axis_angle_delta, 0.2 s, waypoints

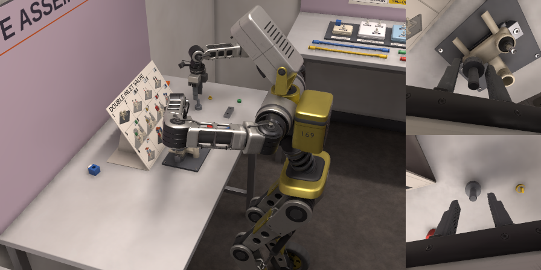R 494 -290 77, 0 0 -100, 1 -100 0, 48. L 423 97 71, 0 0 -100, -78 -63 0, 43. Base. Camera -211 1453 1190, 30 -76 -58, -94 -35 -2

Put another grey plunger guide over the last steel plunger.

right position: 0.0 0.0 0.0
left position: 0.0 0.0 0.0; rotation: 0.00 0.00 1.00 1.0; gripper: 4.8
base: 0.0 0.0 0.0
